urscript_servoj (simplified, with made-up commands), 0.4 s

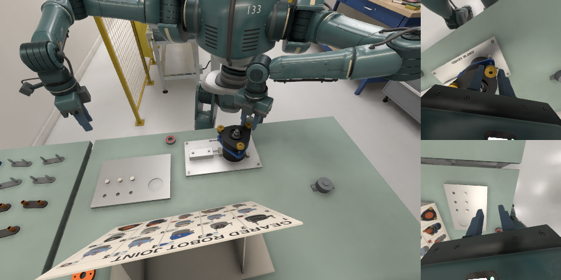R joints 118 67 -122 98 -81 82 81, 450 -388 192, 1 0 -100, -80 -59 -1, 33. L joints 99 35 -109 135 -95 75 80, 283 105 128, 0 1 -100, 34 94 1, 31. Torso joints 455. Base. Camera 781 85 605, -63 -15 -76, -22 97 -1
right: servoj([2.0622, 1.1702, -2.1339, 1.7172, -1.4087, 1.4352, 1.4192])
right: rq_move(178)
left: servoj([1.7295, 0.6110, -1.9082, 2.3649, -1.6551, 1.3138, 1.3944])
left: rq_move(184)
set_torso([0.455])
set_base([0.000, 0.000, 0.0000])

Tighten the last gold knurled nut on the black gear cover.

right: servoj([2.0607, 1.1698, -2.1345, 1.7175, -1.4096, 1.4333, 1.4199])
left: servoj([1.7071, 0.6189, -1.8898, 2.3620, -1.6585, 1.3293, 1.8900])
left: rq_move(221)
set_torso([0.456])
